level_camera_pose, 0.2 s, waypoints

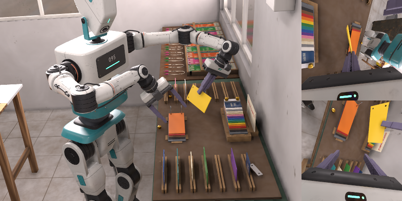R 44 836 1491, 53 83 16, 82 -55 18, 100. L 184 841 1685, -53 85 3, -81 -50 -29, 2. Base. Camera 1039, -3 46 89, 100 7 0
R511709623553583516582445518100 L546710671447585503419450471002 B500500500

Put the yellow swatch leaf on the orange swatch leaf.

R507708626556579525574438527100 L538710660441581497424444468000
